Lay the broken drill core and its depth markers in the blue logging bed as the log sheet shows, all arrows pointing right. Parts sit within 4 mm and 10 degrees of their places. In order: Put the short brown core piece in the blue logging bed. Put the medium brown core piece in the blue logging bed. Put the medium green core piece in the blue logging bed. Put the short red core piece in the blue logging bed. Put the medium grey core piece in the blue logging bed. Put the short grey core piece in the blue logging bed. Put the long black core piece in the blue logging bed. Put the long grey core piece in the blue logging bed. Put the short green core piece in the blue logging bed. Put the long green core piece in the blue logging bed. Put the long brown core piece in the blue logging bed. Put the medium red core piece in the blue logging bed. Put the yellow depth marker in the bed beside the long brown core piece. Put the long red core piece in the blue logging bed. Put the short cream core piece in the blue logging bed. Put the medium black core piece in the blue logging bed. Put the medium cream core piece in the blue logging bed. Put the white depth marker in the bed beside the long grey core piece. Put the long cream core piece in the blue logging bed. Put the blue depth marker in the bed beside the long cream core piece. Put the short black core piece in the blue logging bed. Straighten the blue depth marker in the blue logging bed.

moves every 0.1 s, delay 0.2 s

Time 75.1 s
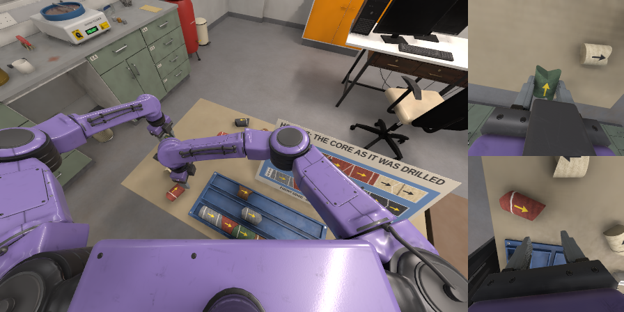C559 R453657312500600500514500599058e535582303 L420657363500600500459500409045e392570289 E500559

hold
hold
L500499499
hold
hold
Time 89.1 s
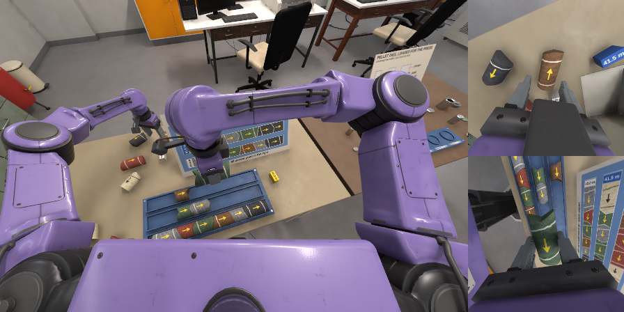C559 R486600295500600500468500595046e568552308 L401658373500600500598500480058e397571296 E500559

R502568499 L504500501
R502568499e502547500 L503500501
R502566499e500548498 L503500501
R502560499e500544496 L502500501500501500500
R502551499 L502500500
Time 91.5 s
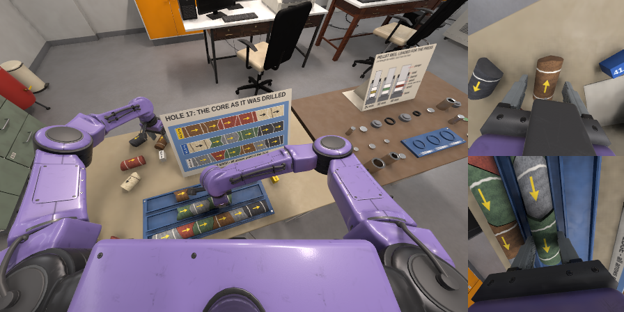C559 R486667294500600500470500595046e567594307 L403670374500600500598500478072e402577298 E500559

L500501500
hold
hold
hold
hold
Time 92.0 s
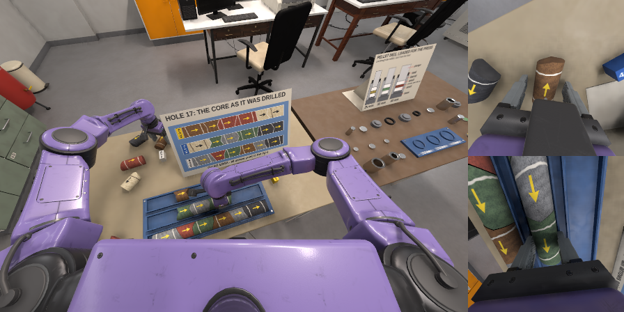C559 R486669294500600500470500595046e567596307 L403671374500600500598500478072e402579299 E500559

hold
hold
R501500500
hold
hold
R500501499500500500515 L500499500500499500462
R500501499500500500513
hold
L500500500
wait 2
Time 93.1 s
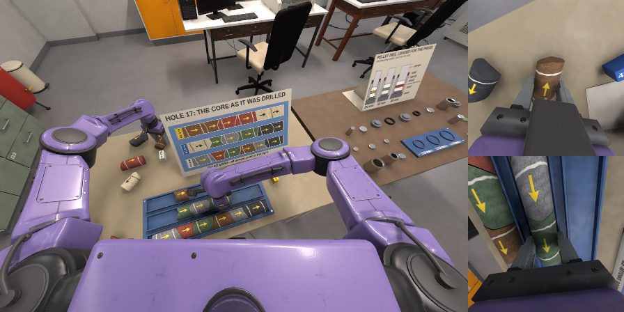C559 R486669294500600500470500595046e567596307 L402671374500600500598500479046e402579299 E500559

R500499500 L500499500
R500493500 L500491500
R500485500 L500482500
R501475500e502486504 L501470500
R501470500e503483505 L501463497500501500500
R501472499e501485504 L503463491500503500500
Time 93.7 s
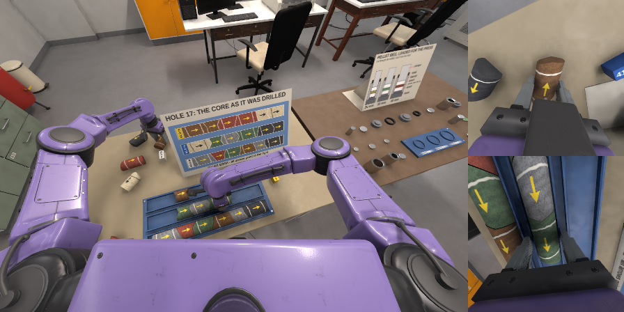C559 R486667294500600500470500595059e567595307 L403669374500600500598500479046e402577298 E500559

R500479499e499488503 L505469481500507500500
R500488499 L510477463499514500500e467475472
L514481446499520500500e459478461
L518485432499525500500
R500499499 L520488426499527499500
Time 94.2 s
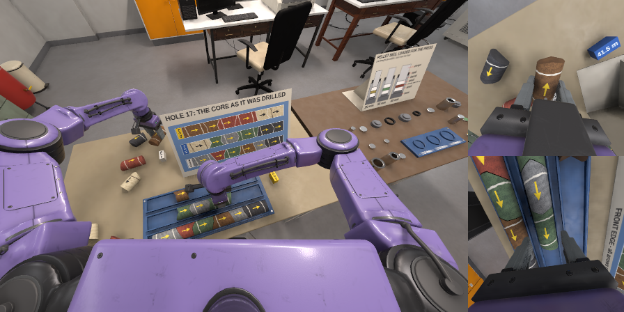C559 R486657294500600500470500595059e568589309 L404656368499600500596501471046e393566292 E500559

L520492425499527499500
L520495426499527500500
L520499426499527500500e472512449
L521502425499528500500e476521449
L521505425499528500500
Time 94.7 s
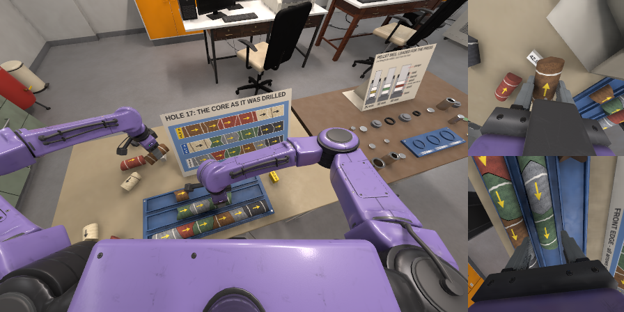C559 R486656294500600500470500595059e568588309 L412651338500600501577501437046e376561270 E500559

L520507427499528500500
L518509434499525500500
L516509443499521500500
L511507459499515500500
L508505473499510500500
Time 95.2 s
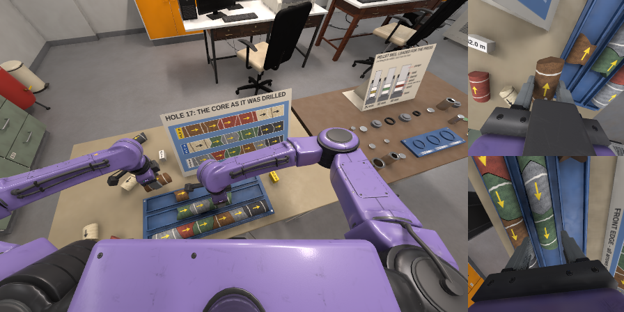C559 R486656294500600500470500595059e568588309 L422653306500600501545501411046e368572247 E500559

L504502486
hold
hold
hold
hold
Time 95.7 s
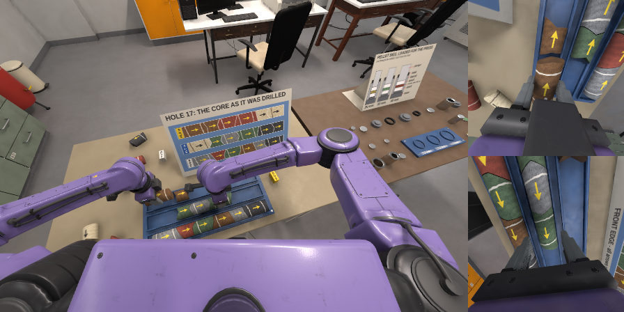C559 R486656294500600500470500595059e568588309 L425656294500600500531500405046e367578238 E500559

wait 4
L500500500
hold
hold
hold
L500509499
L500519499500500499500
L502526500
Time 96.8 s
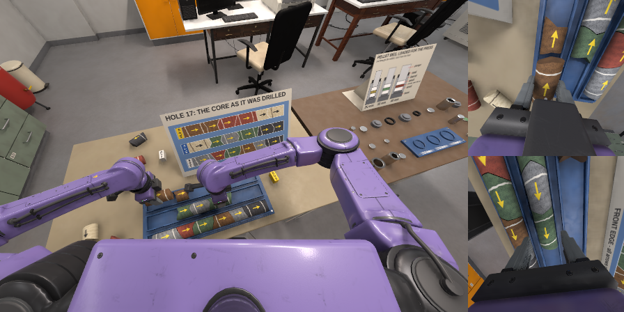C559 R486656294500600500470500595059e568588309 L425656294500600500531500405046e367578238 E500559

L504524501
L504521501
L503517500501500500500
L501511499
L500505499
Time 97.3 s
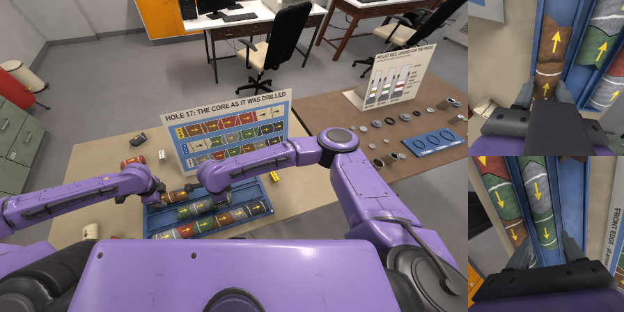C559 R486656294500600500470500595059e568588309 L426665294500600500531499405046e368574246 E500559

hold
hold
hold
hold
hold
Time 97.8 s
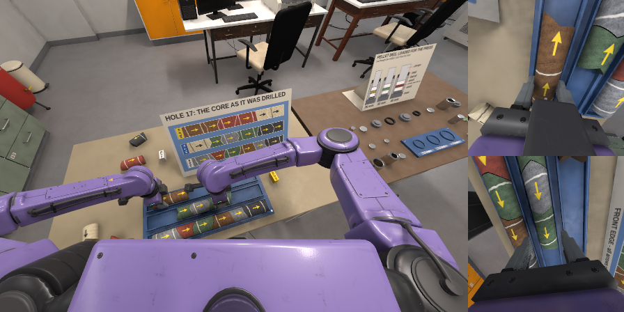C559 R486656294500600500470500595059e567588309 L426669294500600500531500405046e368574248 E500559

R500501500 L500499500
hold
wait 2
L500500500500500500514
L500500500500500500512
hold
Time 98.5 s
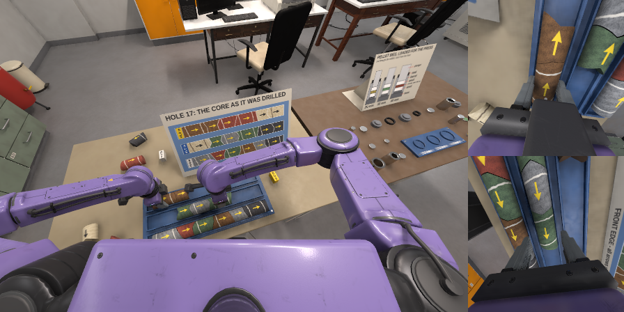C559 R486657294500600500470500595059e568589309 L426669294500600500531500405046e368574248 E500559

hold
L500497500
L500491500
L501484500
L501476500
L500472500500498500500
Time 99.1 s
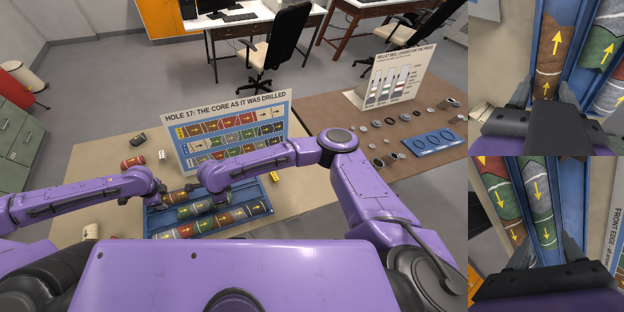C559 R486657294500600500470500595059e568589309 L425668294500600500531500405058e368574247 E500559

L497475500500494500500
L492482500500486500500
L486490501499475500500
L481496501499466500500
L478501502499460500500
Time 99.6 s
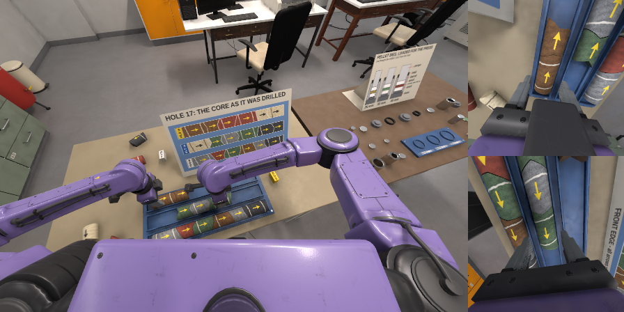C559 R486657294500600500470500595059e568589309 L425658294501600501537500407058e367578238 E500559

L478503501500460500500
L480504501500463501500
L484504501500470501500
L489504501500479501500
L493503501500487500500
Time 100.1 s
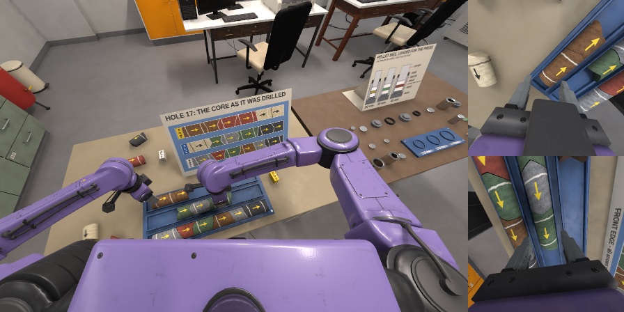C559 R486657294500600500470500595059e568589309 L416657295501600500578499437058e368583227 E500559

hold
L499500500
hold
hold
hold
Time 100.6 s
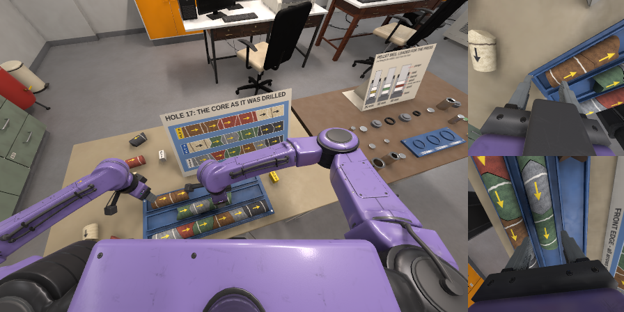C559 R486657294500600500470500595059e568589309 L412659295500600500592500460058e369584226 E500559

hold
hold
L500499500
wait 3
B500500502
B500500511
B500500527
B500500544
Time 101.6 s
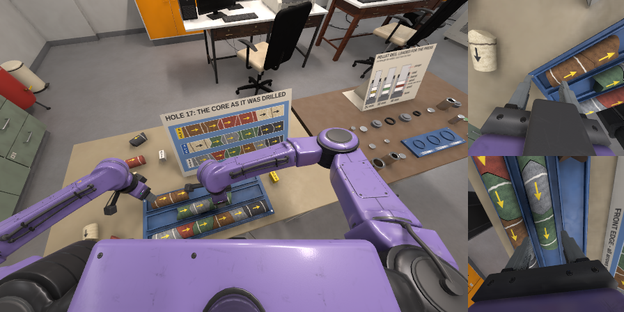C559 R486657294500600500470500595059e568589309 L412658295500600500592500460058e369584226 E500559

B500500558
R498499499 B500500568
L499500499 B500500575
R499500499500499500500 L500500499500499500500 B500500577
B500500575
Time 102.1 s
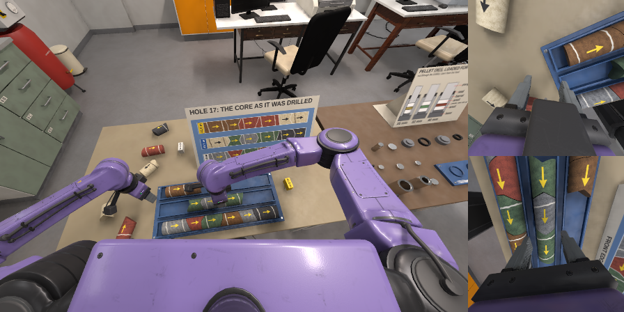C559 R486656294500600500470500595059e570589307 L412658295500600500592500460058e369584229 E500559

B500500569
R501500500 B500500561
B500500548
B500500533
L501499501 B500500516
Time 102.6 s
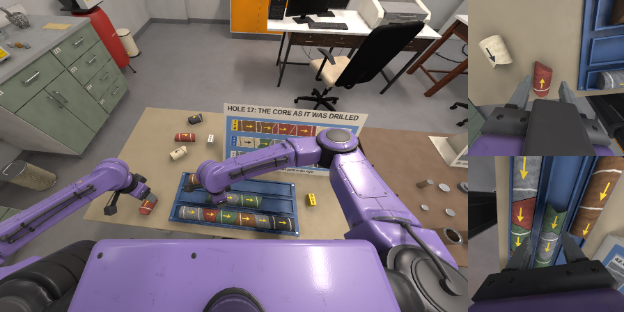C559 R486657294500600500469500595059e569589308 L412658295500600500592500461058e369584228 E500559

R502500501500501500500
L502499501500501500500
L501500501
hold
hold
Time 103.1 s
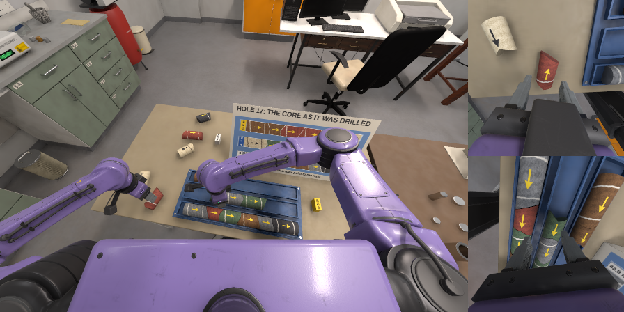C559 R486657294500600500470500595059e567588309 L412658295500600500592500460058e368584225 E500559

hold
hold
L501510501500500500514
L502520503
L502528503500501501500
L501527502
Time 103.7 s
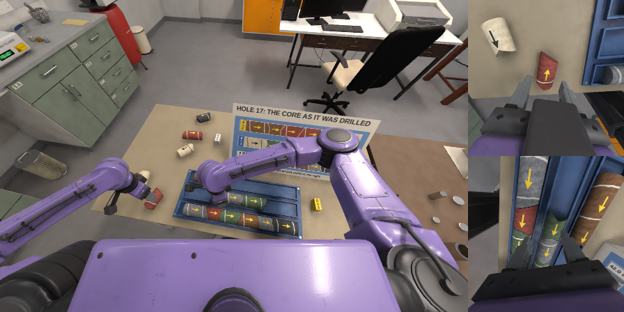C559 R486657294500600500470500595059e567588309 L412659295501600500592500460063e368584226 E500559

L500523501
L500516500
L500509500
L501504499
hold
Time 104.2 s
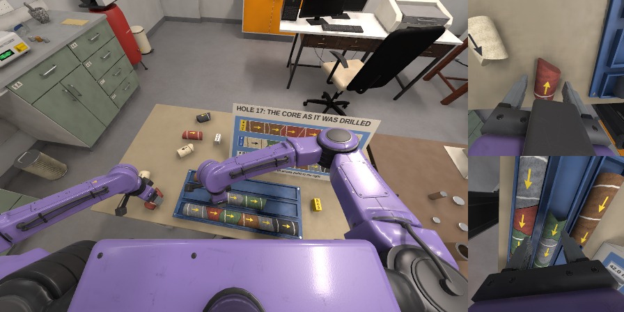C559 R486657294500600500470500595059e567588309 L413670296500600500591500459072e367580235 E500559

hold
hold
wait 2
L500500500500500500462
hold
hold
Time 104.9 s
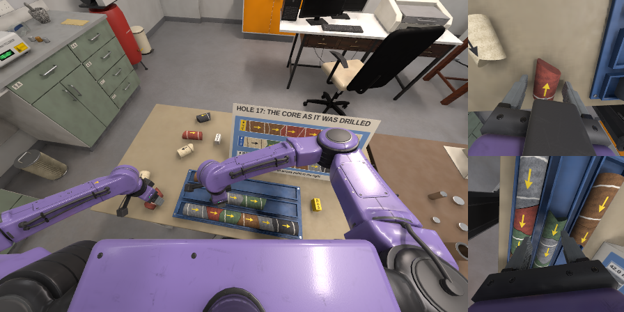C559 R486657294500600500470500595059e567588309 L413671296500600500591500459072e367579236 E500559

hold
R503499501500503500500 L500495500
R509498503500509500500 L500487500
R521497507500521500500 L500476500
R536495510500535500500e536487497 L501467500
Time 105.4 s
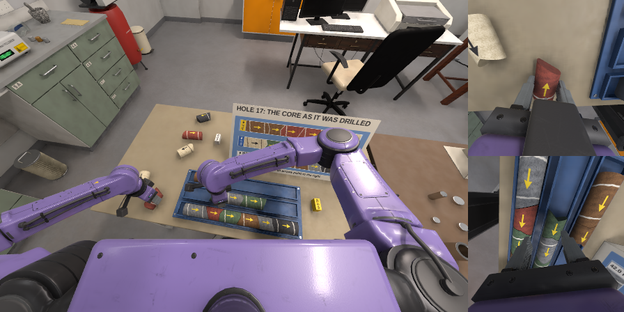C559 R487656294500600500472500596059e568588309 L413671296500600500591500459046e367579236 E500559

R548493513500547500500e548485493 L505464500500501500500
R555492514500553500500e554484488 L511468502500504500500
R557494513500555500500e555483483 L524475505500510500500
R558495511500556500500e556485477 L539482509500517500500
R558497508499556500500e555486472 L553486511499522500500
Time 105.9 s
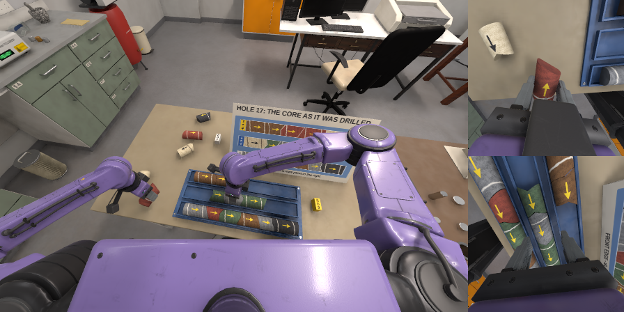C559 R504653300500600500532500595059e584583307 L415657296500600501590500457046e368583229 E500559

R559498506499556500500e553488467 L560488512500524500500
R559499504499556500500e549489463 L562490512500525500500
R559499502500556499500e548492458 L563492511500525500500
R559500499500556499500e546495452 L563494511500526499500
R559501496500556499500 L563496511500526499500
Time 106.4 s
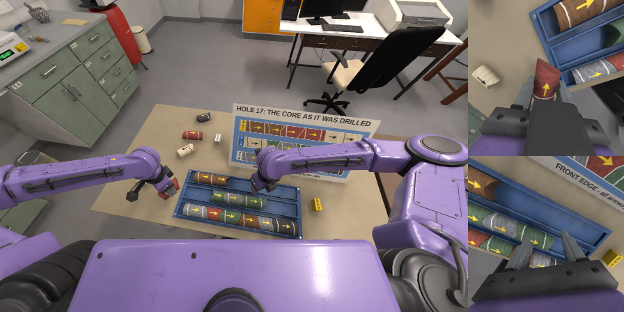C559 R530653303499600500593501537059e608577294 L438652301499600500570501429046e370566258 E500559

R558503494500556499500 L563498511500526499500
R558504492500556500500 L564499512500526499500e555494553
R558505490500556500500 L564501512500526499500e555502546
R558506487499556500500 L564502512500526499500e554507539
R557507485499556499500 L563504511501526499500e554509533
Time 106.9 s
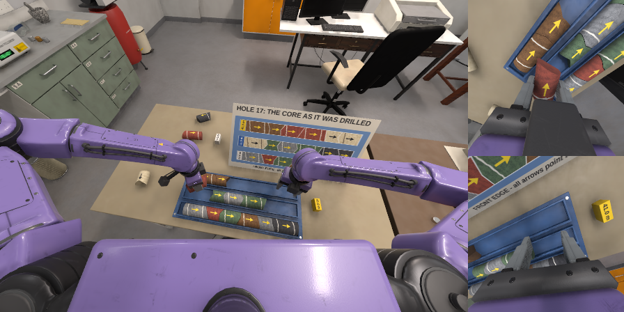C559 R555653301499600500588501453059e628575271 L466651307499600500537500407046e392556289 E500559

R556508483499556499500 L563506511501525498500e556514528
R552508483500553499500 L559507511500524498500e552515522
R546508483500547499500 L553507510500521499500e546517517
R536507486500536499500 L541506509500517499500e537514511
R525505489499525499500 L528504506501512499500
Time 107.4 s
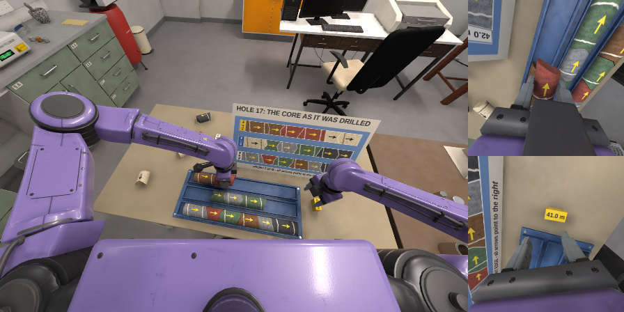C559 R578656296499600500529500404059e635575240 L491654312499600500503500400046e417560305 E500559

R514503494499515499500 L516502504501507499500
hold
R501500499500502500500
hold
hold
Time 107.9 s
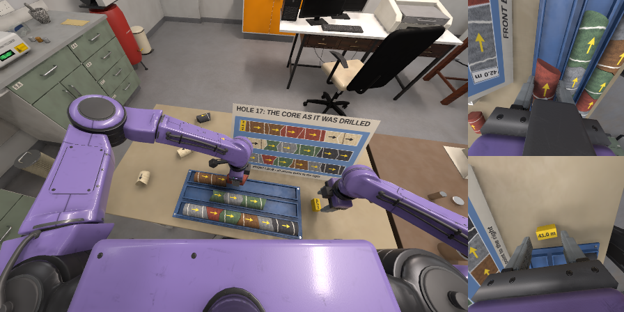C559 R589659292500600500491500400059e634575227 L503656314500600500485500401046e428564308 E500559

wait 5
R500499500 L499499501
hold
hold
R499499500
hold
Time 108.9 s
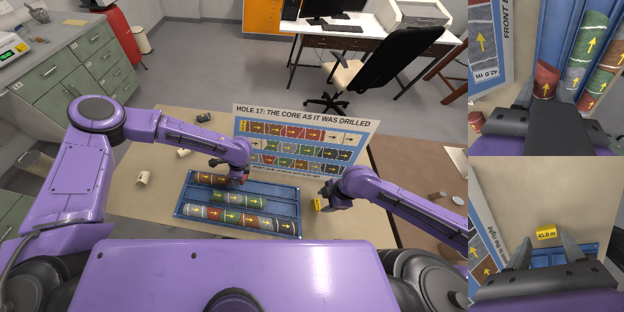C559 R589659292500600500491500400059e634575227 L503656315500600500485500401046e428565308 E500559

hold
R500510500500499500514 L500510499
R500520500500497500500 L499520498
R500528500 L498527498e502519502
R500528500 L497525500e500519501
R499524499501499500500 L497522500e500517501
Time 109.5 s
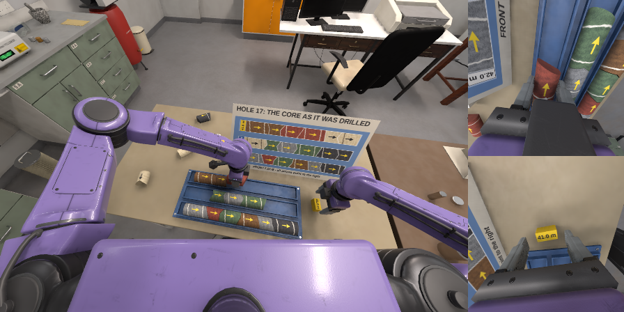C559 R589663292500600500493500400073e635576229 L503661315500600500485500401046e428566308 E500559

R499517499 L498518500e502510501
R500509499 L499511499
R500504500500500500500 L500505500
hold
hold
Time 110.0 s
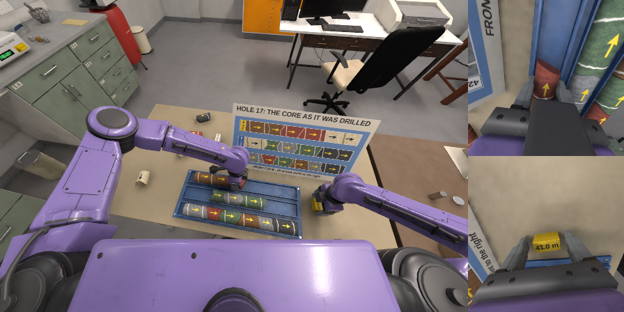C559 R589671292500600500494500400073e635576234 L502669315500600500485500401046e429572309 E500559

hold
hold
hold
R500500499500500500462 L500501499499500500514
L500501499499500500512
hold
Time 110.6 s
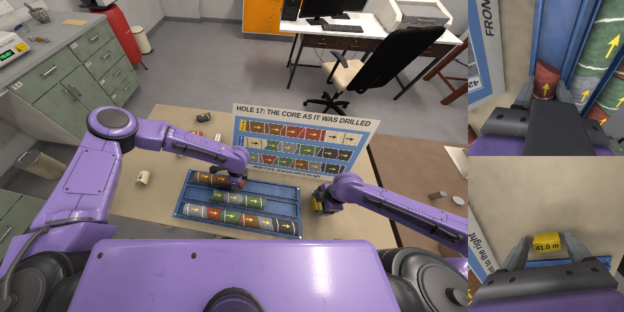C559 R588671292500600500494500400073e635576234 L502669315500600500485500401051e429573309 E500559

L500500500
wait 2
R500495500 L500495500
R500487500 L500488500
R500476500 L500479500
R500468500 L499473500
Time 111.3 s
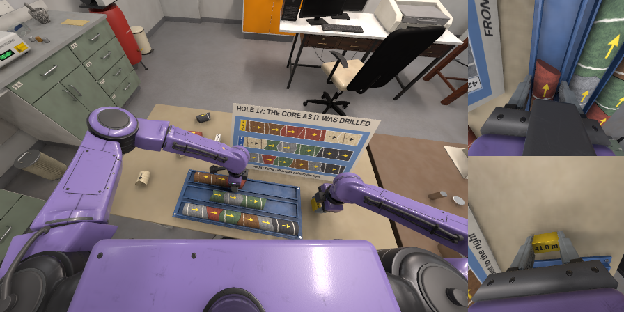C559 R589671292500600500494500400047e635576234 L502669314500600499485499401058e429573309 E500559

R499466500 L496471503e490484498
R500471500 L491474510e487488497
R500480500 L480479525e478491495
L467484541500499500500e472495493
L455488555500498500500e467498491
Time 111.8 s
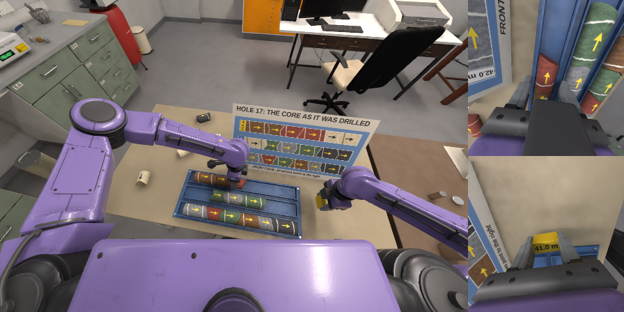C559 R588659292500600501494501400047e634576227 L501659316500600500485500401058e426566308 E500559

L449491562500497500500e467502490
L447494564e472507491
L447497564500498500500e479510493
L447500564500498500500e486511495
R500500500 L447504564501498501500e495513499
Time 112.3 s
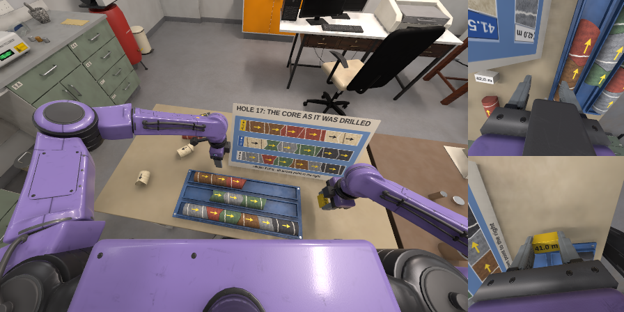C559 R589656292500600500494500400047e634576226 L482653338501600499487500401058e413565304 E500559

L448507565501497501500e502516501
L448509565e511520504
L451511561501498500500
L456511554501498500500
L466511542
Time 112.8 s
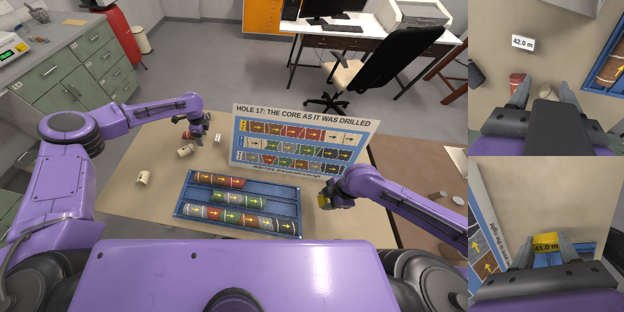C559 R589656292500600500494500400047e634576226 L458654367500600499491499400058e411572304 E500559

L477508529
L488505517
hold
hold
hold
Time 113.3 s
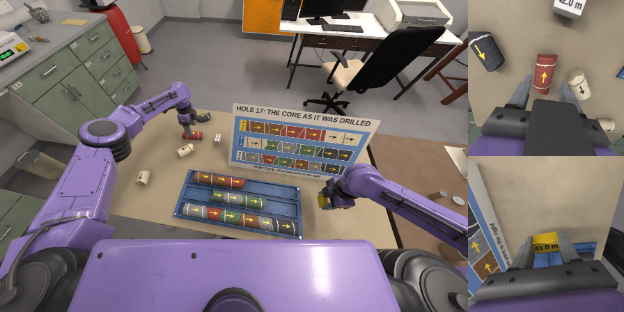C559 R589656292500600500494500400047e634576226 L443658384501600499492499400058e421580306 E500559

hold
hold
hold
hold
L499510501500499500514
L499520501
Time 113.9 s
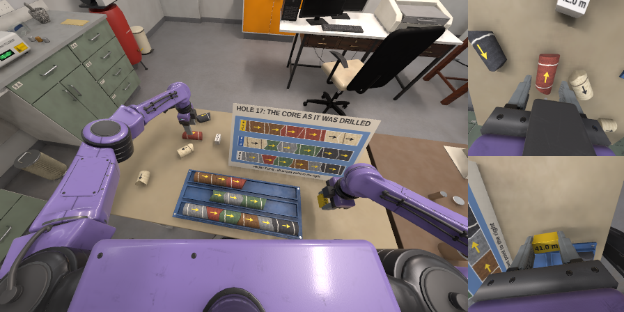C559 R589656292500600500494500400047e634576226 L443659385500600500492500400058e422581307 E500559

L499528500
L499527500501500501500
L500523500
L500517500
L500509500
